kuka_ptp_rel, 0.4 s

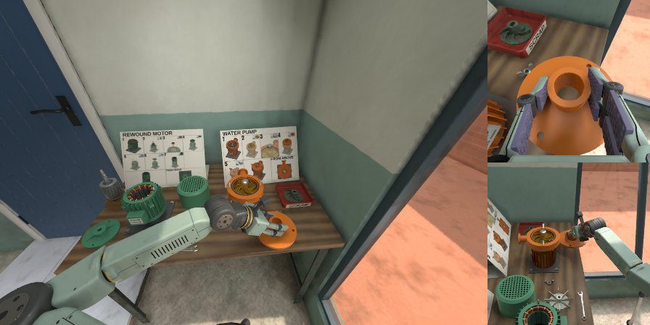R joints -70 83 90 142 89 44 6, 573 -192 106, 19 -76 -62, -97 -24 0, 49. Torso joints 612. Base. Camera 244 -16 600, 82 -15 -56, -18 -98 0

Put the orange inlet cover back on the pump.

PTP_REL {A1 1.10, A2 6.68, A3 -15.01, A4 -0.73, A5 -9.11, A6 4.21, A7 -9.30}
GRIP(39.7)
